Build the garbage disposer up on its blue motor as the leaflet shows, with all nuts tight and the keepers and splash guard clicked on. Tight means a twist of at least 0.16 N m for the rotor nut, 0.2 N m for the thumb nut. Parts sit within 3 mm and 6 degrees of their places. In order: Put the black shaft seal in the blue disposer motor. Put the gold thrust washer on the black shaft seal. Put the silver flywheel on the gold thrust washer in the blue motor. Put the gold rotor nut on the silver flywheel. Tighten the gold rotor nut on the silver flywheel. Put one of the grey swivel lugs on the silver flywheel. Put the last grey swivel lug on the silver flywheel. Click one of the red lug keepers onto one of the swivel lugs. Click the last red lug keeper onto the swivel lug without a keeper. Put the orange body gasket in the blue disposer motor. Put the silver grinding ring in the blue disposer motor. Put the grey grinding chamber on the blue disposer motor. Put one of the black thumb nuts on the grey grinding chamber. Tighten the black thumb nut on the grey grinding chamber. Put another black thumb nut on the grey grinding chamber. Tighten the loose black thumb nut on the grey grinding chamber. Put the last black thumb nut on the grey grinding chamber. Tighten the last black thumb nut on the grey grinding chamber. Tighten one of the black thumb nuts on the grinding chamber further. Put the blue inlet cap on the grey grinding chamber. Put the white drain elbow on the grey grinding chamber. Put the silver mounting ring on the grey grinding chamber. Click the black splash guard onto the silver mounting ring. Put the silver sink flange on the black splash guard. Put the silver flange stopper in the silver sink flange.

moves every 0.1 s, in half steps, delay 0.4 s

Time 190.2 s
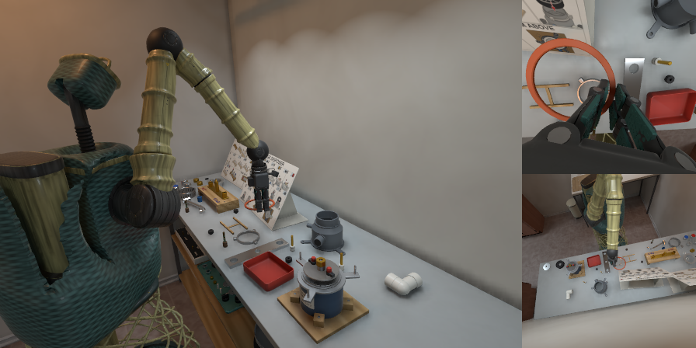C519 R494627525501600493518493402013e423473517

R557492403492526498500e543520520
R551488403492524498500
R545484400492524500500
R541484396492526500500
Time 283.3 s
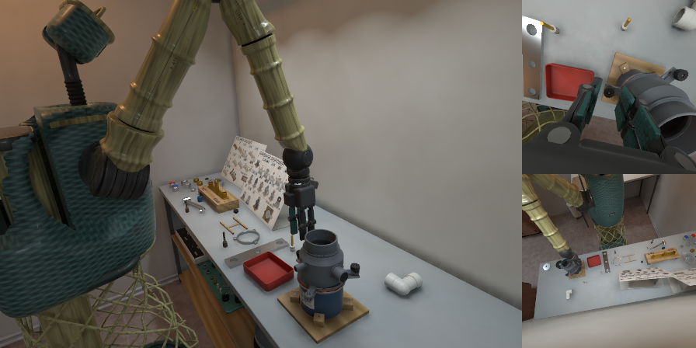C519 R521615454503600496550496414034e477447434

Re508508464
Re508510462
Re508512460
Re508512458
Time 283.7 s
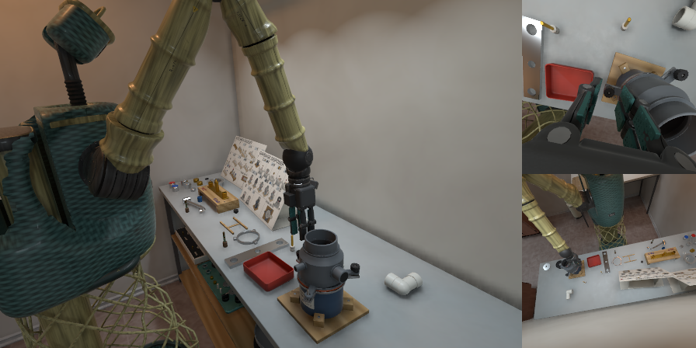C519 R521615454503600496550495414034e478448425

Re508514456
Re510516455
Re510518451
Re510520449
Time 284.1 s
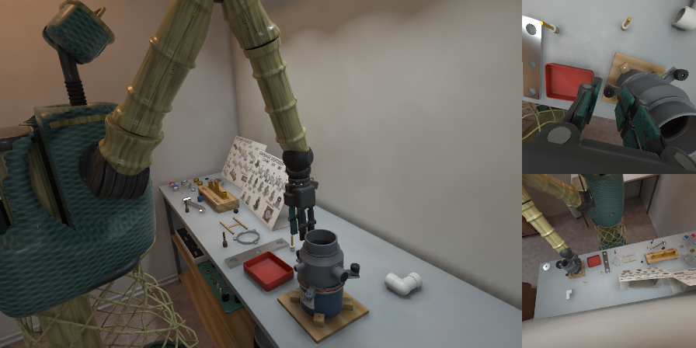C519 R521615454503600496550496414034e480450416

Re512524447
Re511526445
Re511530445
Re511532443
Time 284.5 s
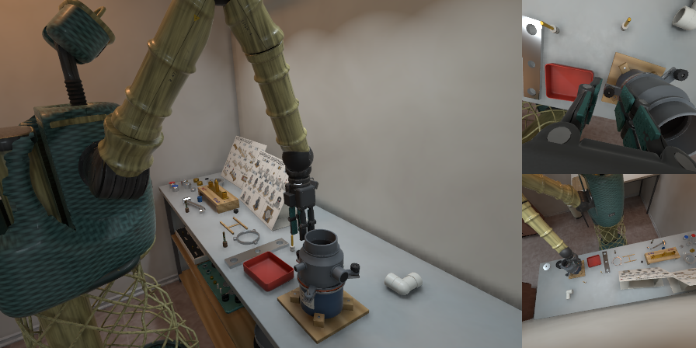C519 R521615454503600496550496414034e482454406

Re511536443
Re511538443
Re511542441
Re511546441
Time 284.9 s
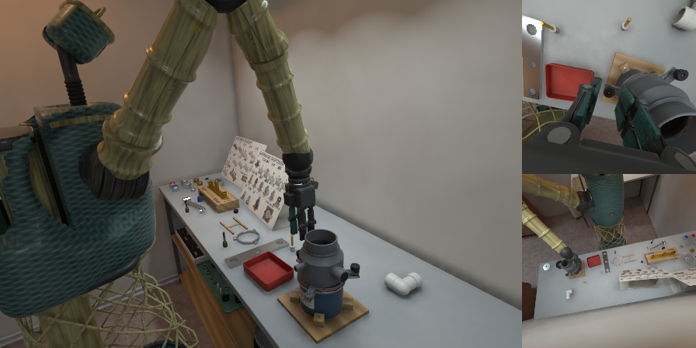C519 R521615454503600496550496414034e485460393

Re511548443
Re511552443
Re511554443
R495484512500502500508e506538462
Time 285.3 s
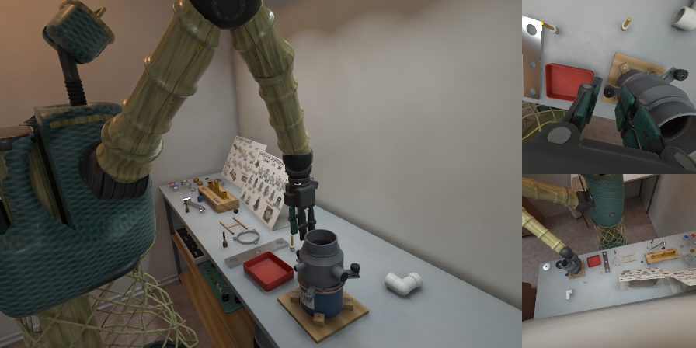C519 R521615454503600496550496414034e487470380

R488454533500506500500e494500492
R477448557500510500500e495472530
R462476580500516500500e517468569
R454506594500518502500e537474596
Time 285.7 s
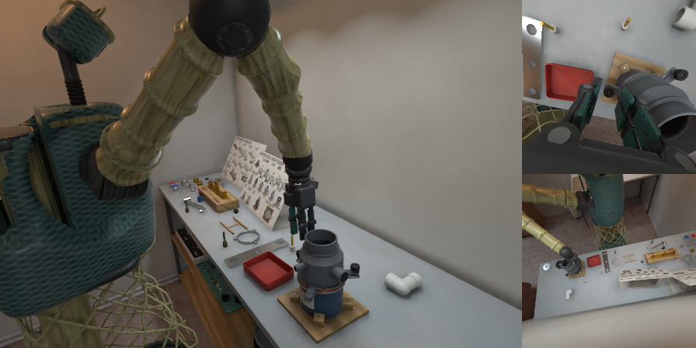C519 R521613455503600497550496413036e489480369

R457520598500518502500e541478610
R458522594502520502500e535480614
R456522590504520502500e527482615
R454520594504520500500e521484615
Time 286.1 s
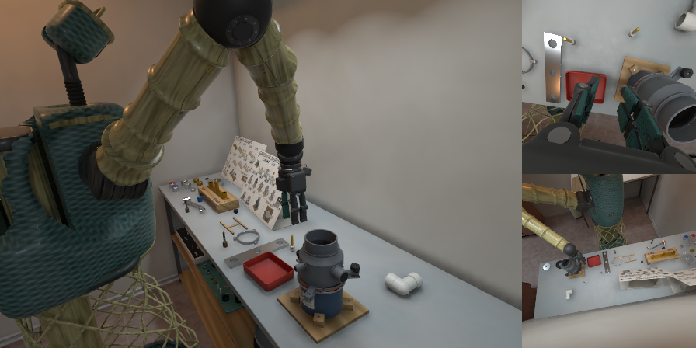C519 R514608470502600496540495408042e492473383

R455518600502518500500e518488621
R457518600502518502500e512492622
R454522596504520502500e506494622
R452524594504520500500e500498620
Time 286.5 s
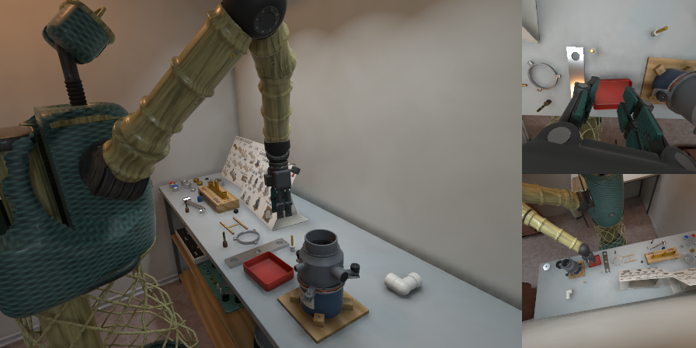C519 R504612490501600496526496403042e498468409

R452522594504520500500e493500616
R453520596502520502500e489504613
R456522596502520502500e485508611
R458524594504520500500e481512607
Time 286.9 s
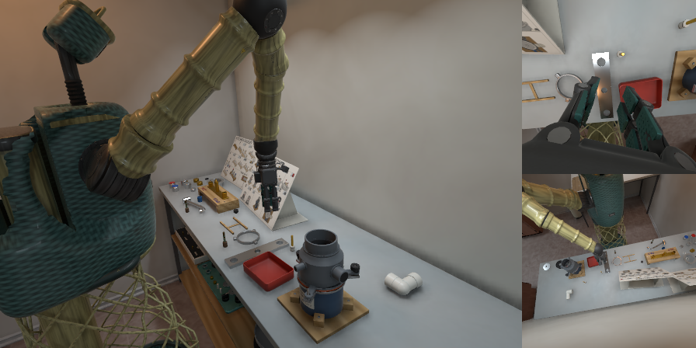C519 R495617512501600496512496401042e499466437

R456522596504520500500e479514605
R455520600502518500500e475516603
R455522598502518500500e471520599
R454524596502520500500e468522596
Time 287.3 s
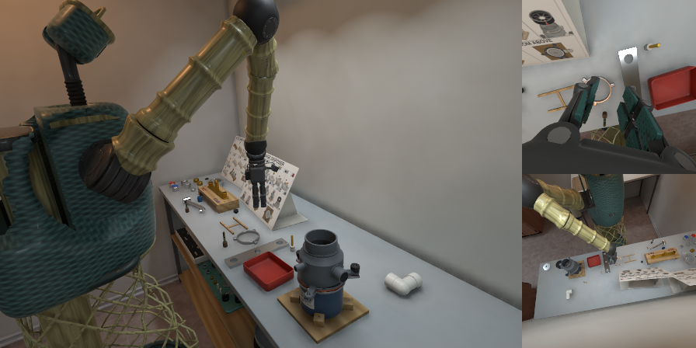C519 R485622532500600497497497400042e495468462

R456522596504520500500e468522590
R456520594504518500500e466524586
R456520592502518500500e462526582
R456520594502520500500e460528580
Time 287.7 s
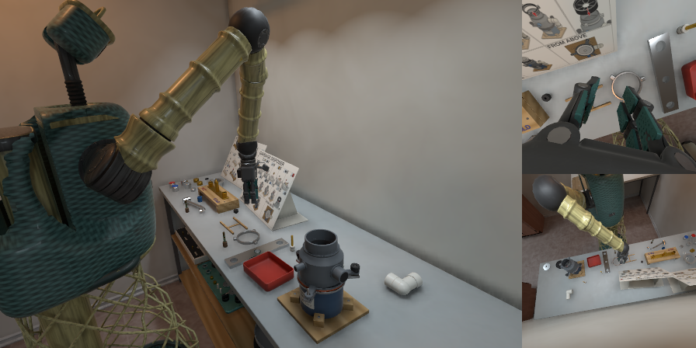C519 R476626551500600497484498401042e491471479

R458524594502520500500e462534578
R460532592504520500500e464538576
R464546586504520500500e466550576
R471556569502516500500e481558565
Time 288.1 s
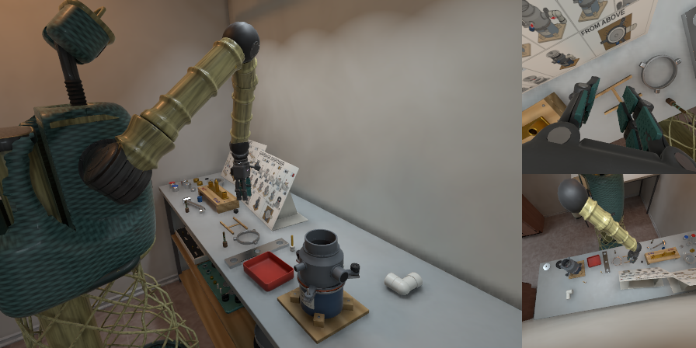C519 R465631574500600498468498405042e481478503

R482562541e492554548
R493556516e494540532
R498542502e495526520
R502524500e498514510
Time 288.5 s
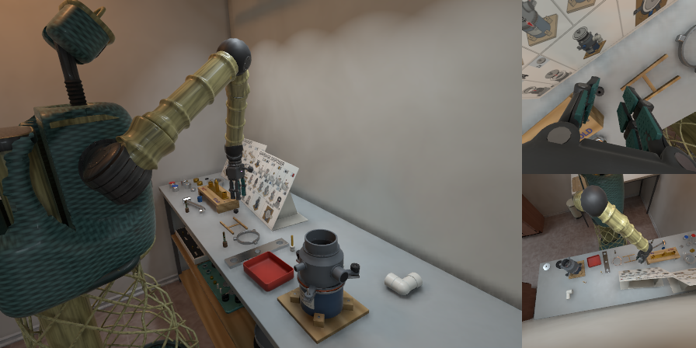C519 R457640592500600499455499411042e475489519

R500510500e498504504
Re498500502
hold
hold
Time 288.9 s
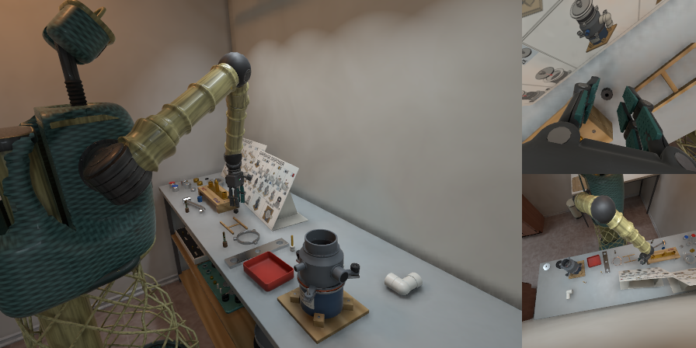C519 R456649594500600499455499411042e474496524

R502500500
hold
hold
R500520500
R500538502
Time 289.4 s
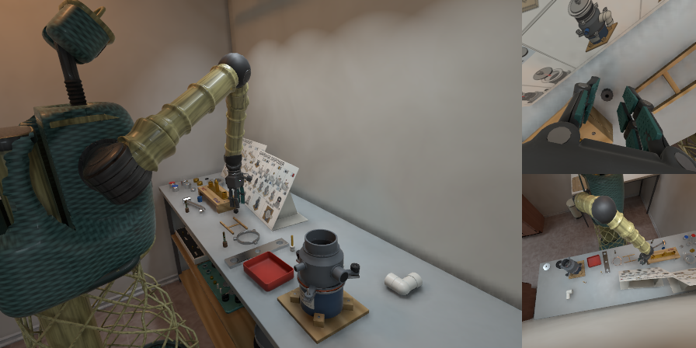C519 R456650594500600500455500411042e474496524

R500540502e497528518
R500532500e501522512
R498520500e498514508
R498512500e498508506
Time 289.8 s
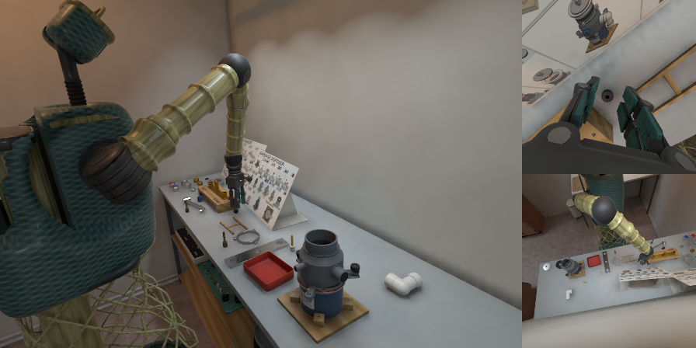C519 R456653594500600500455500411042e473499526

Re498504504
R500502500
hold
R500500500500500500470
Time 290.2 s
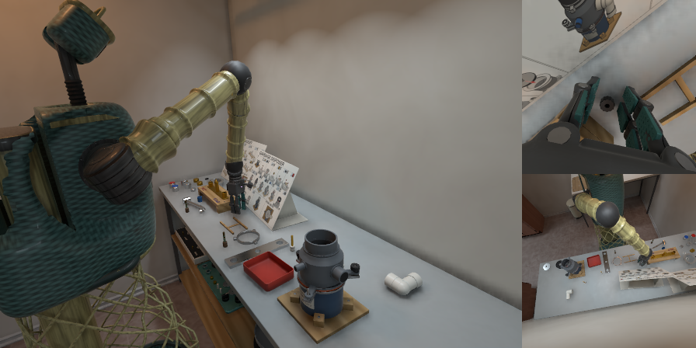C519 R456659595500600500455500411042e474502528

hold
hold
hold
R500496498
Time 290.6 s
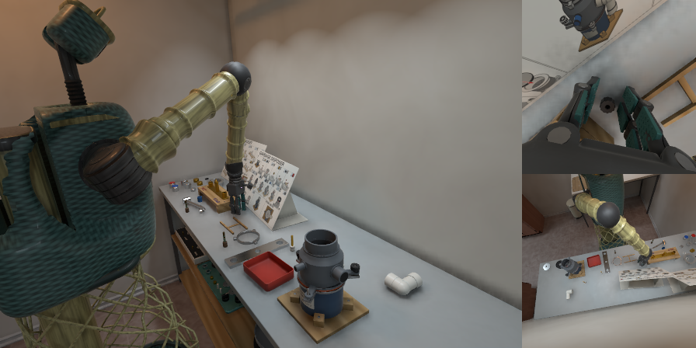C519 R456659594500600500455500411042e473503529

R500480500
R500462500
R498454500e503470480
R498456500e505472480
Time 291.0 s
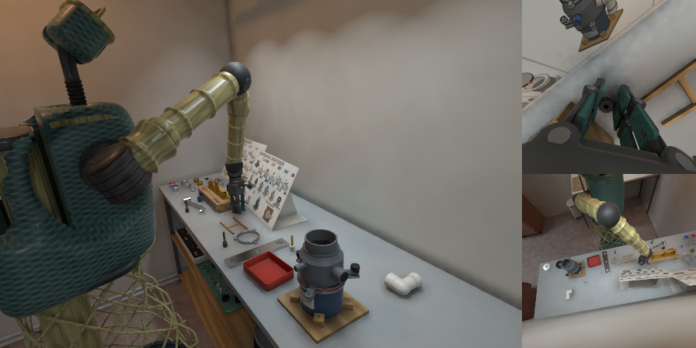C519 R456659595500600500455500411025e473503529

R500474500e503484488
Re502496496
hold
hold
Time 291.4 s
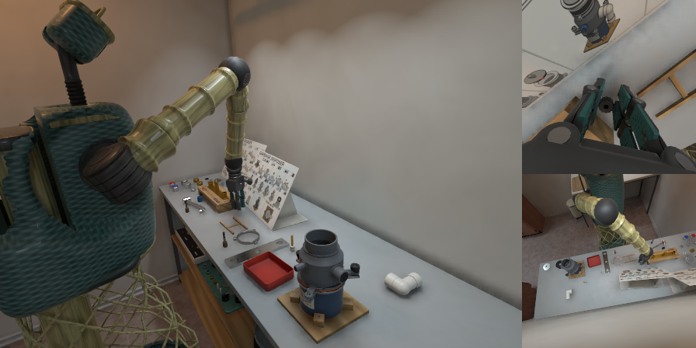C519 R456653595500600500455500411025e473498526

R498482500
R500464496e503474482
R507444482e510458463
R518434465e516448447
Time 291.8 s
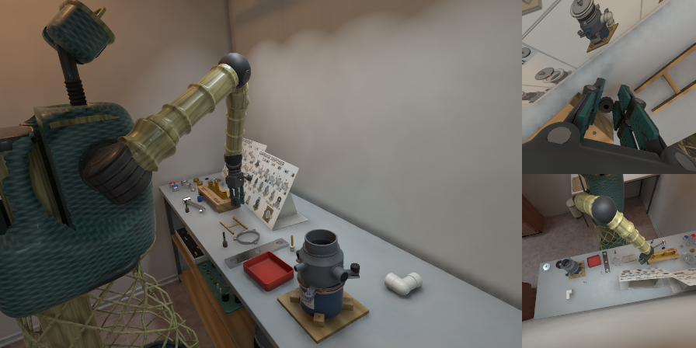C519 R456649595500600500455500411025e474496524

R531448440500502500500e523448439
R540470420e527456437
R546486412e529464439
R546492410e527470441
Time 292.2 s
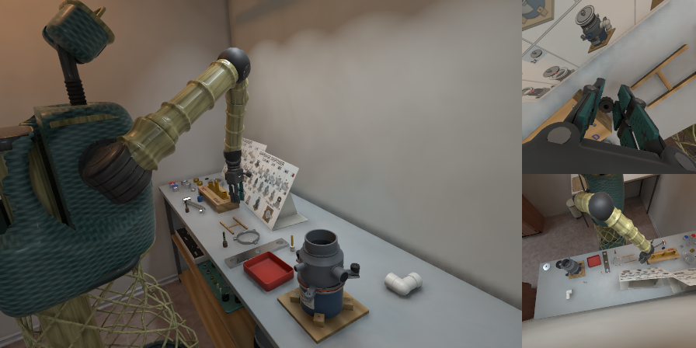C519 R457640592500600500455500411025e475487517

R548494408e525470439
R548494408500502500500e525472439
R548494408e525474437
R546496406e521476439
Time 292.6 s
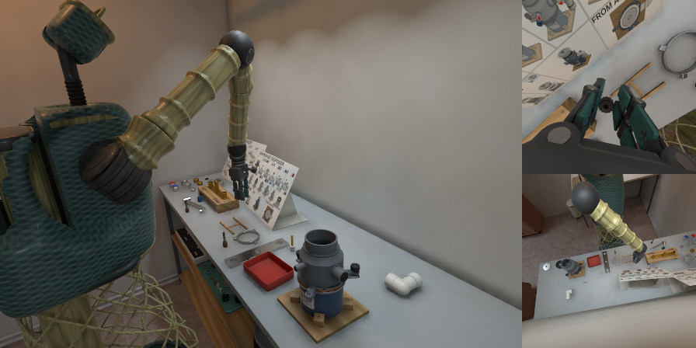C519 R466634575500600501454501411025e481478504

R546498406500500498500e521480437
R550496406e523480433
R550496406e523482431
R548494408e521484429
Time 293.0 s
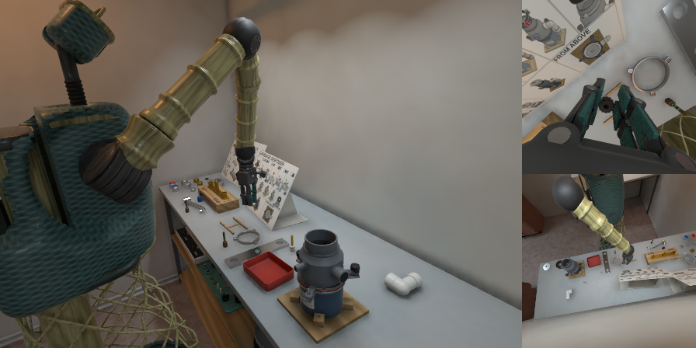C519 R477633554500600501453501412025e486472490

R546492410e518484425
R544492412e516486425
R537492426e513490435
R529496443500502498500e510492449
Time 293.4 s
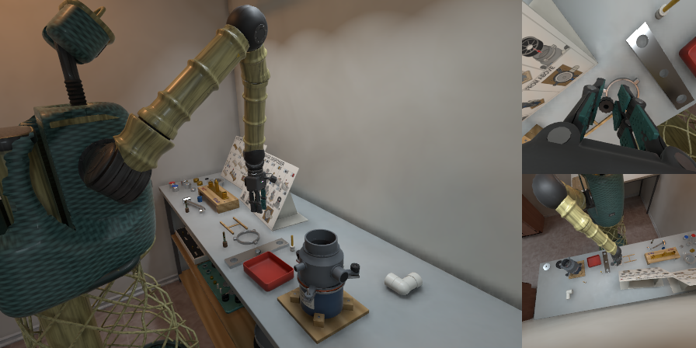C519 R487632534501600502453502412025e491468474

R520498461e506496466
R511498475e503498480
R507498488498500500500e500498492
Re500500498
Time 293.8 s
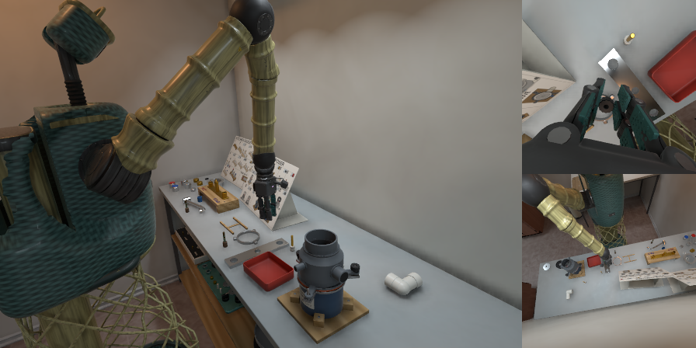C519 R496631516501600502453502412025e495466459

hold
hold
hold
Re483488525
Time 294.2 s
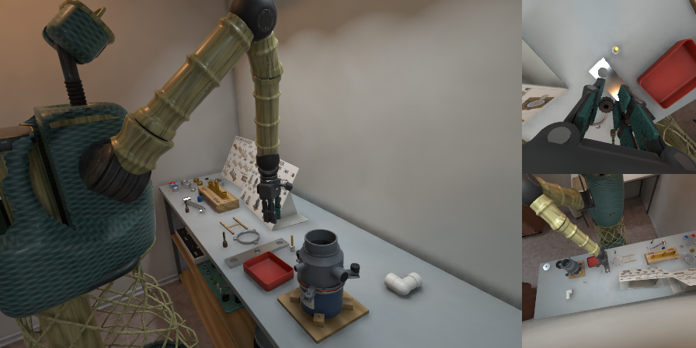C519 R499630511501600502453502412025e495466456

Re466478546
Re462478550
Re466482546
Re468486544
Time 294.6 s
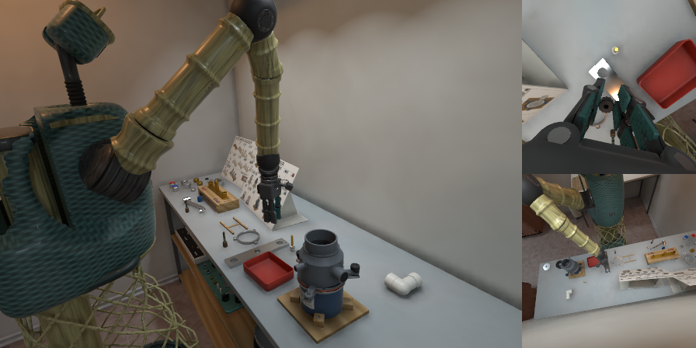C519 R499631511501600502453502412025e495466456

Re470488539
Re474490535
Re481494525
hold
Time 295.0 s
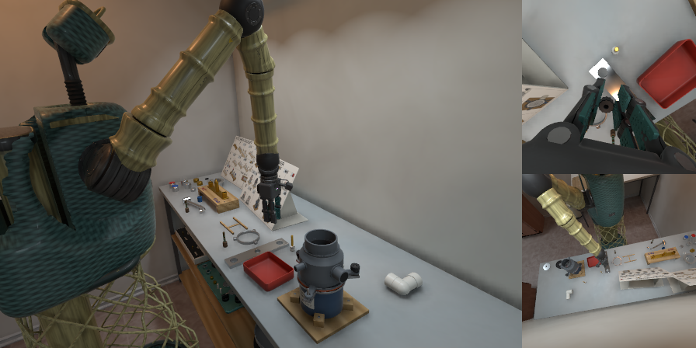C519 R499630511501600502453502412025e486461468

hold
hold
hold
R515488481
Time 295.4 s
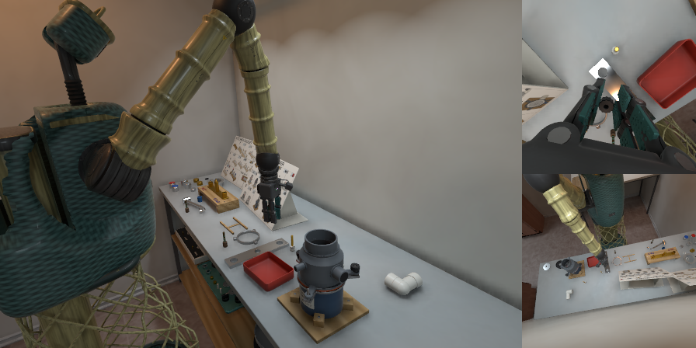C519 R499630511501600501453502412025e482459473

R532476458
R549464438
R561458429
R567454427500502500500e514486377
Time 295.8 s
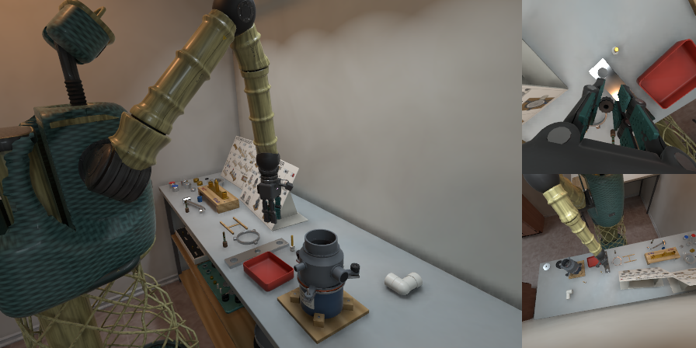C519 R500630510501600501453502412025e483459471

R565454429e508490381
R563456427e501492386
R562456423e495494390
R562456419500500498500e491498390
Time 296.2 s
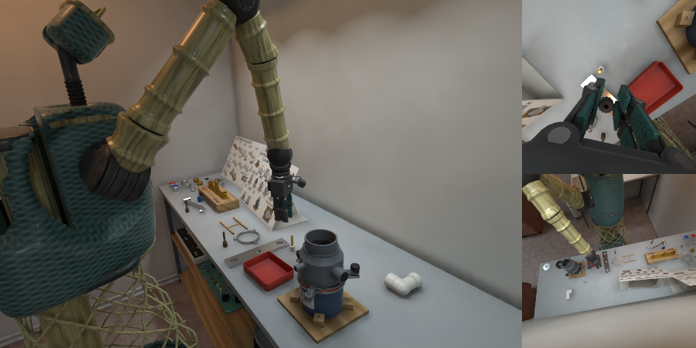C519 R513621495501600502452503412025e486455447

R560456417e485500395
R558454417e479502401
R554454417e476502407
R548454414e472502413
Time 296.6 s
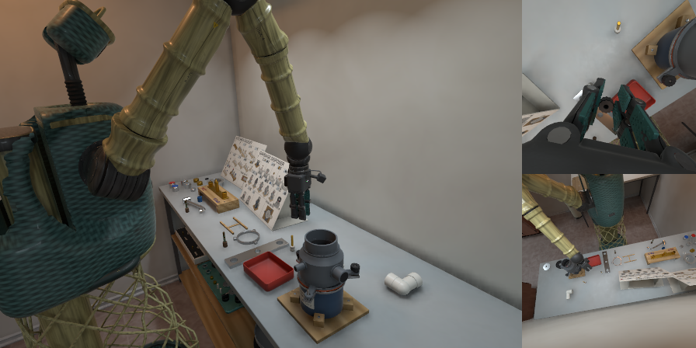C519 R526611478501600503452503412025e486455421

R544456410e468504415
R538458406498502498500e462500426
R527462403498502500500e454480466
R507466400e442444535
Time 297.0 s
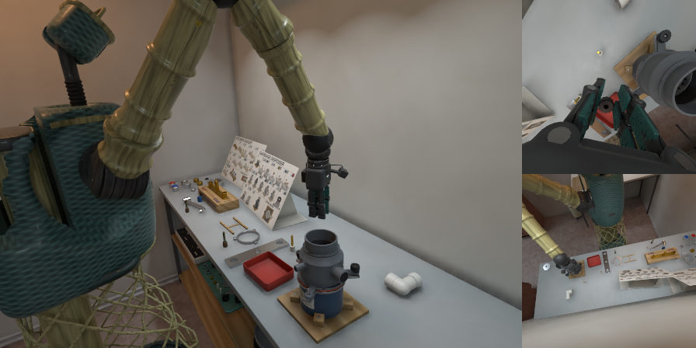C519 R538602460501600503452504412025e481456398

R489470400e436426583
R463478406498502498500e438430593
R444488409e444446583
R434496409e453460568
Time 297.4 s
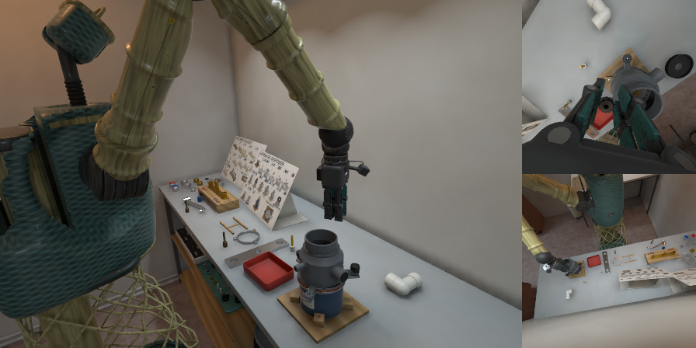C519 R544594438501600504451504413025e471451391

R438508413e468472554
R447534428e500492542
R457562446e535512528
R475586469e568534507
